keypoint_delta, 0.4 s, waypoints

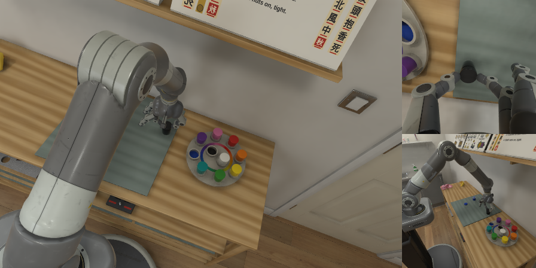R 18 854 600, 2 100 10, -98 0 19, 36, tips 0 -32 176, 30 99 175, 0 27 177, -30 100 175. Base. Camera 926, 16 82 54, 98 -19 0

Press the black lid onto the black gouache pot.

R500506500486500504514500498t500505499i500500500m500493498r500500500 B500500500
